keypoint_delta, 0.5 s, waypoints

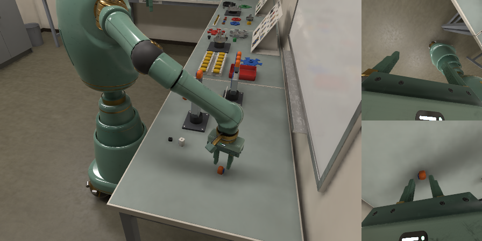R 146 661 610, 0 100 0, -87 0 49, 36. L -192 407 1657, 0 100 0, 26 0 -97, 110. Base. Camera 711, 0 61 79, 100 0 0

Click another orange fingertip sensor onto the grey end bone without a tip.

R498534501500500499500500500 L500500500
